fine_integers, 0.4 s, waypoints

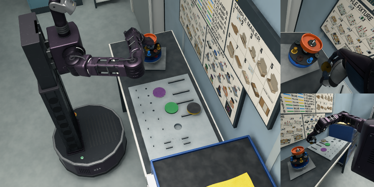R 473 -27 200, 0 1 -100, 95 31 0, 14, tips 14 20 91, 15 56 92, 5 37 54, -8 35 49, -18 34 44. Base. Camera 131 -1399 1577, 12 61 -78, 96 -28 -7
47333,-2656,20035,-18446,-25365,-45,1391,1382,2047,9086,1493,5646,9198,519,3750,5429,-810,3469,4866,-1774,3383,4443,0,0,0

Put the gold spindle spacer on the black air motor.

49885,3111,20433,-17477,-25875,-297,0,1356,2242,8967,1558,5144,9033,521,3758,5431,-814,3480,4835,-1750,3390,4457,-1,-2,0
